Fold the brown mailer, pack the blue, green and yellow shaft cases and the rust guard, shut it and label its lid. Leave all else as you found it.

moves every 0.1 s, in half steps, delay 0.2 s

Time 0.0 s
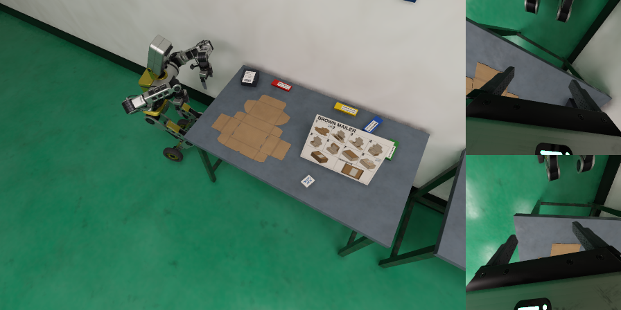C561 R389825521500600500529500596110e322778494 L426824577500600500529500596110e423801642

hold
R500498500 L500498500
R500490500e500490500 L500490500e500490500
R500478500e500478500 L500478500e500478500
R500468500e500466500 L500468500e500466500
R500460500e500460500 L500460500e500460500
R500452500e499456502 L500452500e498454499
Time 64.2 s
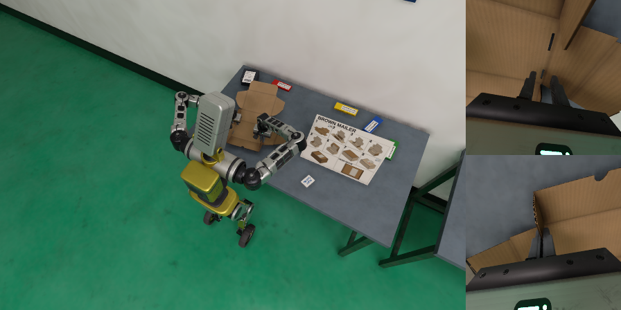C561 R514855470497600494407500536002e554775417 L471856510509597524407500537030e396784504

L493488515490500505500
L489478528481498506500
L495482534473498510500
L505492535468498513500
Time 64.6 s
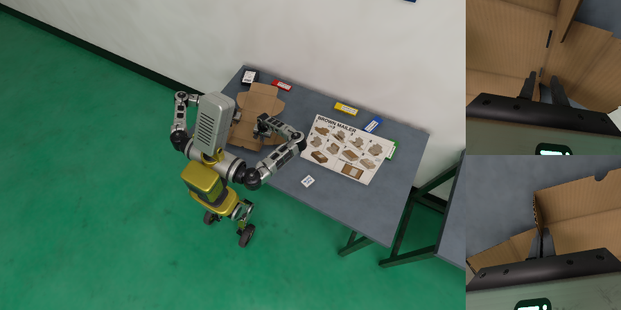C561 R514855469497600494407500536002e554775417 L470855513507598519407500536030e396783504

L515496537466496512500
L515496537466496512500
L513494536466498512500
L512494534469498511500
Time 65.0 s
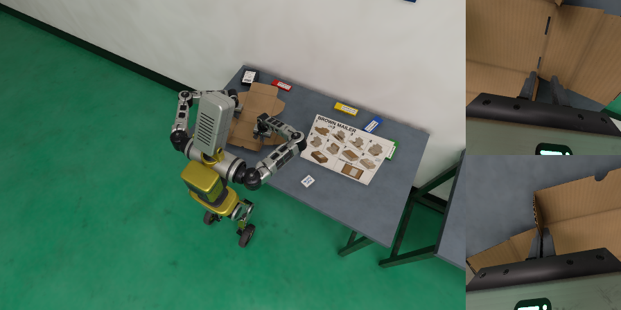C561 R514855469498600494407500536002e554775417 L471852520498600495406500534030e402783504

L508496522481498506500
hold
L499502502
L499500502502500501482
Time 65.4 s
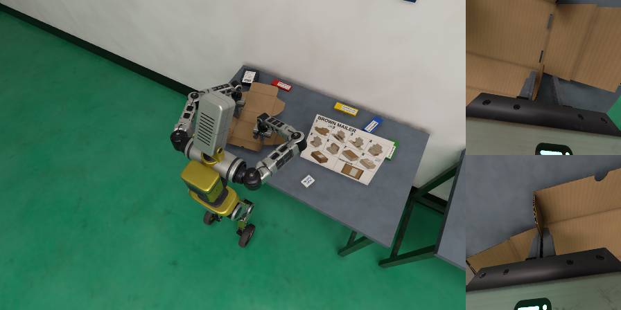C561 R514855469497600494407500536002e554775417 L473851526492597477406500533030e416785503

hold
hold
hold
L500500500500498500488
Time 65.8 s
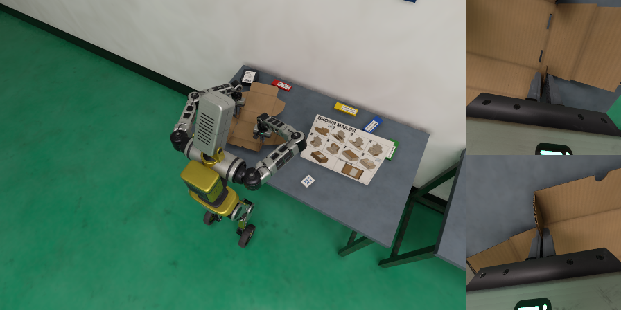C561 R514855469498600494407500536002e554775417 L473851526492597477406500533012e416785503

hold
R503502497496502499528 L496502505
R503502497
hold
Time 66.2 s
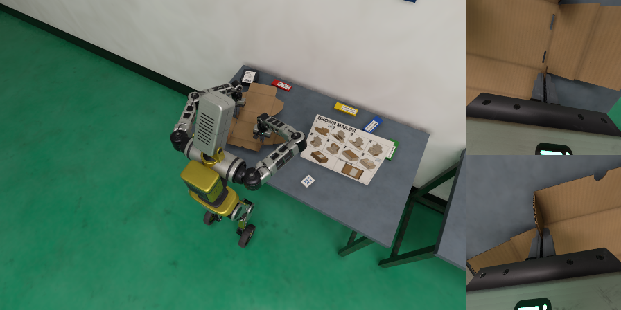C561 R514855470497600495407499536007e554775417 L473851525493597477406501533002e416785503

hold
R501500498501500498500
R498500493513500494500
R496500486522498491500
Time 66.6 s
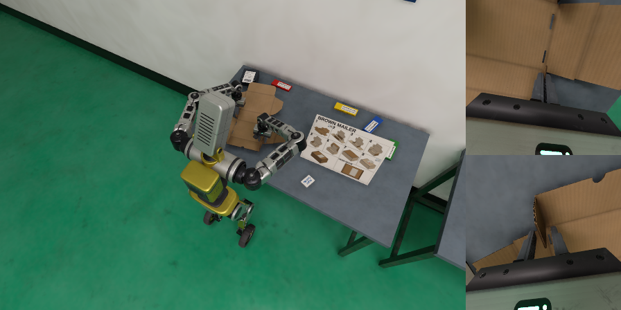C561 R514855469497600494407500537030e554775417 L473851526492597477405500532002e416785503

R495498484527498490500
R495498484528498491500
R495498484528498491500e514484477
R495496484528496491500
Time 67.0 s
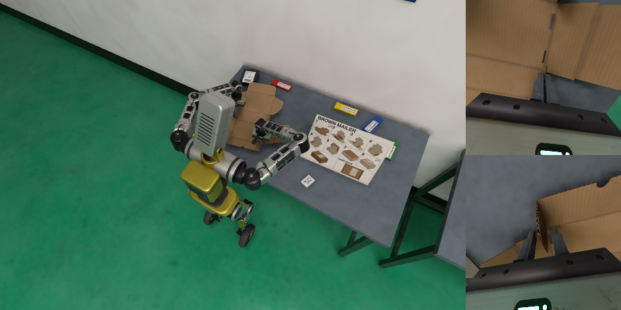C561 R514855467503600507407501536030e557773413 L473851526492597477405500532002e416785503

R495498484528496491500
R495498484527498490500
R495498490516498495500
R499500497505500497500
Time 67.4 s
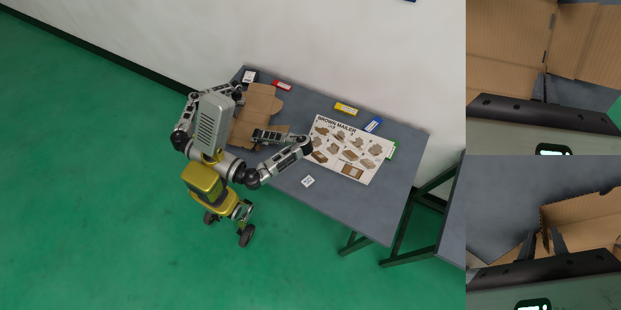C561 R512854463511594531406500533030e559771409 L473851526492597477405500532002e416786503

hold
R499500502500500500482
hold
R500500500
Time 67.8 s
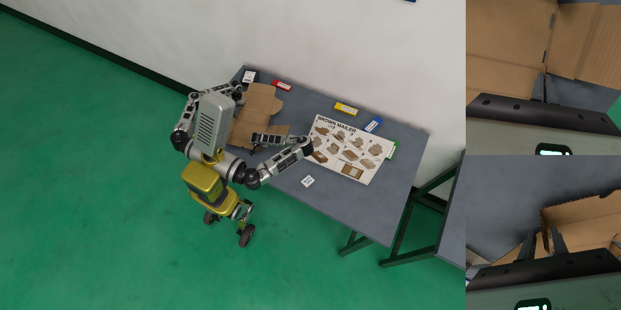C561 R512854462513593535406500533029e560772408 L473851526492597477405500532002e416786503

hold
R500500500498500499488
hold
hold
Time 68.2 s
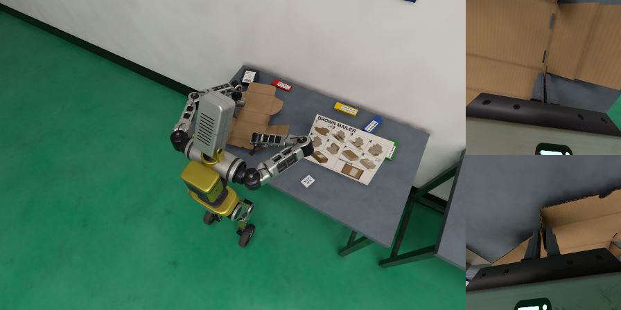C561 R512854462512593536406500533003e560772408 L473851526493597477405500532002e416786503

R503500499500500500500
hold
hold
hold
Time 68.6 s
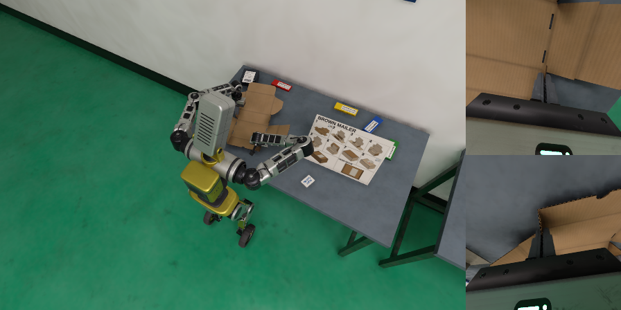C561 R512854462512593536405499532002e560772408 L473851526493597477405501532002e416786503

R500498500489502501500 L496502499506502500500
R498494499480504504500 L496502494513504498500e475486504
R496492499472506508500 L496502488518506496500
R495492496465508509500 L494502485521508494500
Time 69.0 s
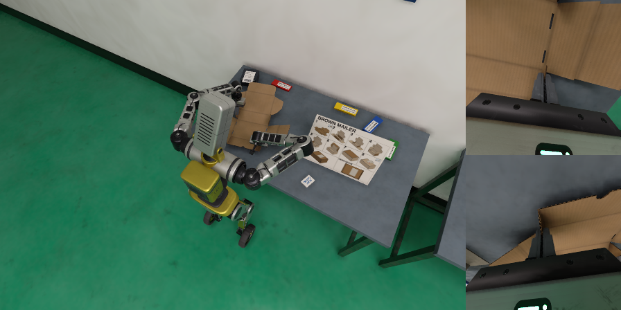C561 R512853462511594532405500533002e560771408 L473851525494598479406501533002e415785503

R491492495462510513500 L494502481521508494500
R487492494462512513500 L492504480521510494500
R486494491464512513500 L492504478521510494500
R488494492464510513500 L492504478522510492500
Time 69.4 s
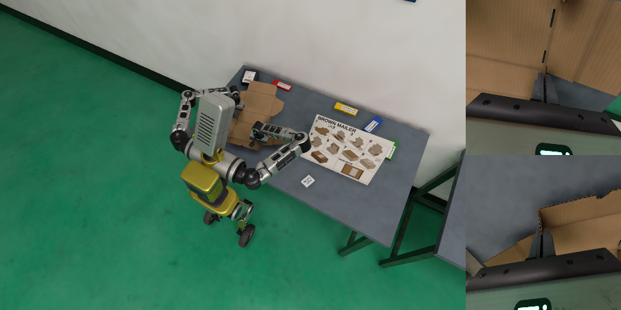C561 R510851462503600508407500538002e557769412 L472851522498600495407500538002e407782504

R490498492464510513500 L494504479522510492500
R492498493463510515500 L492506480522510492500
R495502496463510515500 L494508481520510492500
R497504501463508515500 L493508483520508492500
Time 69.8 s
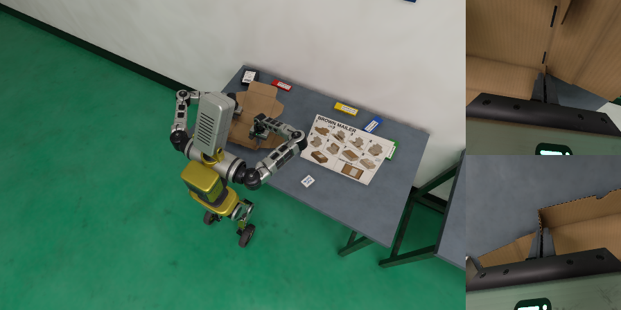C561 R507850461492598483410500544002e554772416 L471852517505599511410500544002e399781504

R502506507464504513500 L494508485519504494500
R507506511468502514500 L495508490516502495500
R509508516480502508500 L494508492512502496500
R512512521 L496508494510502495500
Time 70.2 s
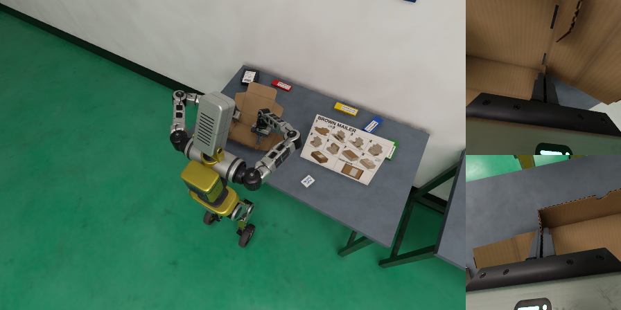C561 R507850462479589459412501547002e550778422 L470853514513596526412499547002e394781504

R513518525 L497508495507502498500
R514522526504502493500 L499506496
R513524523
R508518515508502494527
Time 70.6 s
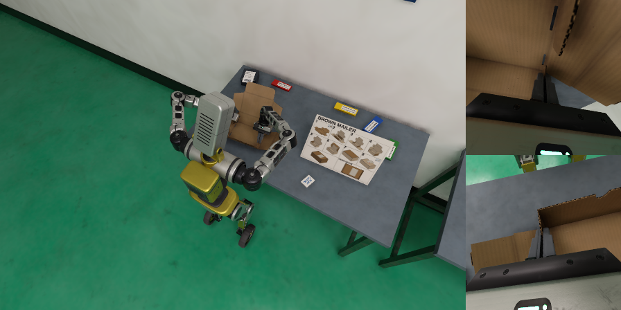C561 R509851465476584452412501547003e545783426 L469853513517593533412500547002e391782503

R504510506
R501494496504504495500
R497460491504510493500e519462487
R495438490505520491500
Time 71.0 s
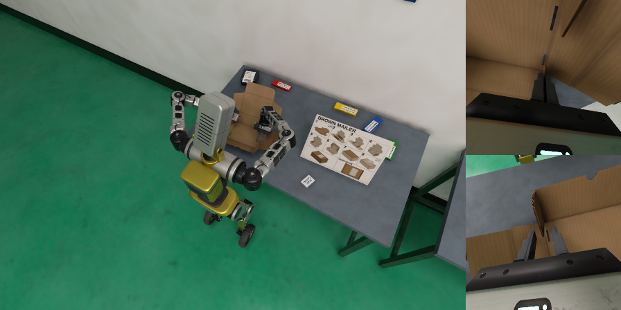C561 R510853467477586454412501547030e544784427 L469853513517593533412499547002e391782503

R496446492505540485500
R499466497507556479491
R498476499508562477500 L499510491497502503500
R498476499508564477500 L494516485494502504500
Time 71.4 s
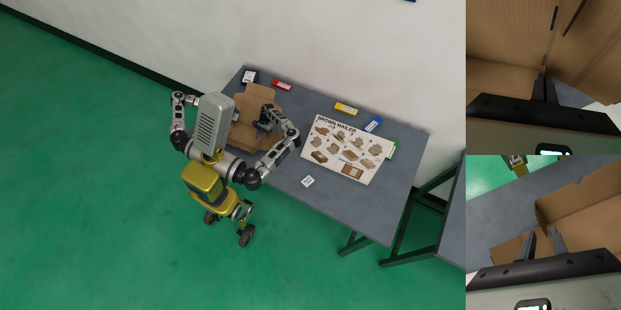C561 R509842465476590463425507566030e549775422 L469853513517593533412499547002e391782503

R499476497508564477500e516454472 L492524478492502506500
R497480495508564477500e511452472 L489530475487502508500
R495486490508564477500e506454477 L487534475484502509500
R494490487507564479500e501452479 L489536477482502511500
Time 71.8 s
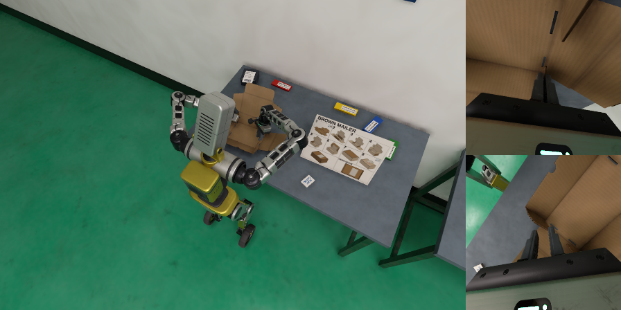C561 R508837464478596480465511593021e554767416 L469854511516593532412499547003e391782503

R492494485507564479500e494454485 L490536480484502511500
R493498483508564477500 L492534485486502510500
R493502483508564477500 L494530487489504509500
R495502484507560479500 L496526492
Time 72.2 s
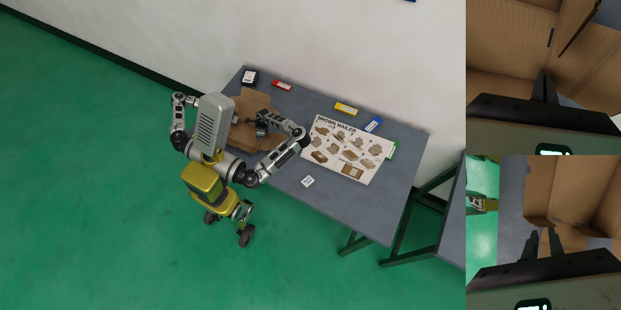C561 R507836461488599494513508599021e554756411 L467858508513596525412500547003e392783503

R497500491503538486500
hold
R501502503500504500500
L499518497
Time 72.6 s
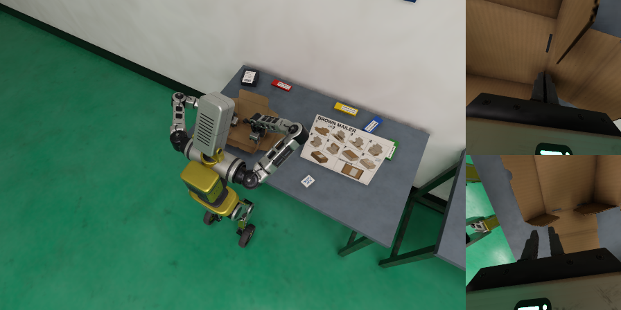C561 R505835458500600500546500589021e550749411 L466859507512597523412500548002e392784503

hold
hold
hold
hold
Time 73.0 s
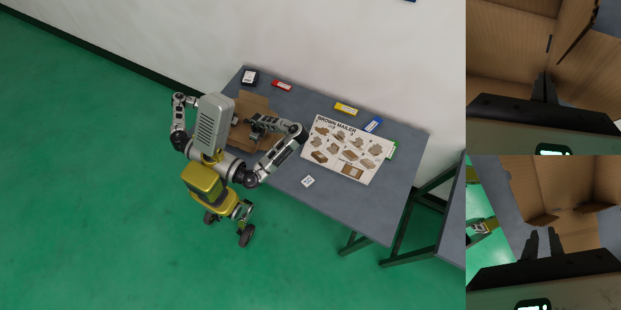C561 R506836458500600500547500588021e550748411 L466859507512597522412500548002e392784503

R501502504
hold
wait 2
R499522502500498500500 L499522497
R497544503498496499500 L499526497
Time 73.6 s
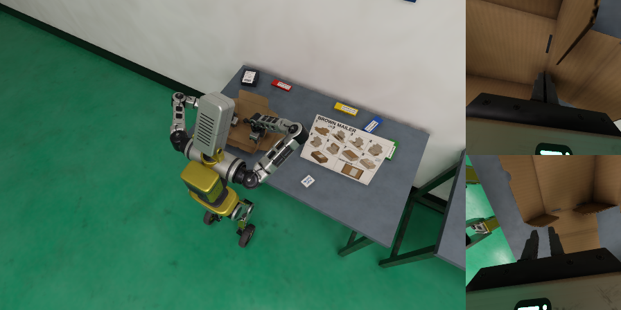C561 R506836458500600500547500588021e550749412 L466859507512597522412500548002e392784503

R500544506 L497528495
R504532508 L497530495492500506500
R504516508
R505508510 L500520500492502506500
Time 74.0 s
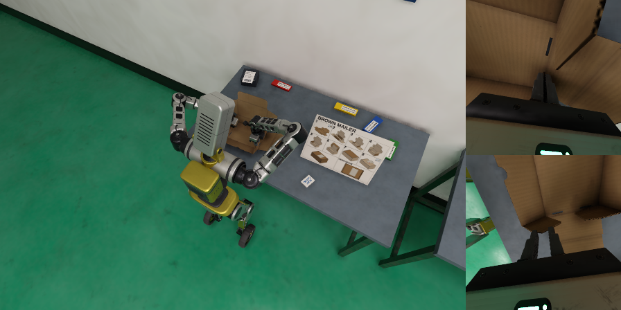C561 R505843459500600499545500589021e550752415 L466861506512597522412500548003e392785503

R510506520
R516506529
R519508538
R522512541
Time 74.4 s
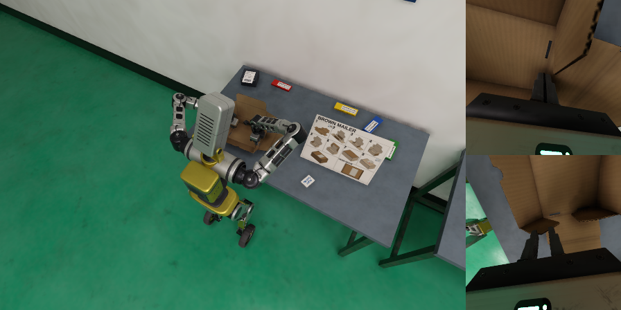C561 R506843461500600499545500589021e550753416 L466862506511597521412500548002e392785503

R521518543
R523520544e492518516
R522524541e490518518
R521524537 Le510498501
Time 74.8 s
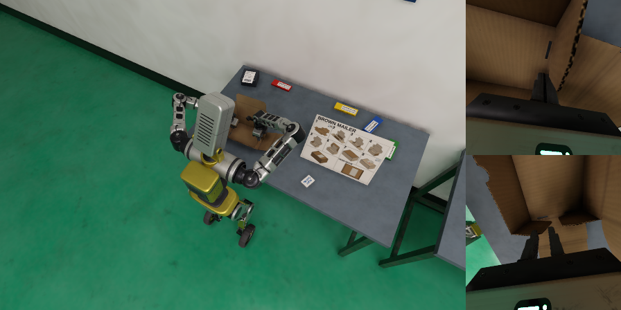C561 R511844470500600499545500589021e549757418 L466862506511597520412500548002e392785503

R516524529
R512520521
R509518516
L500516500497500503528
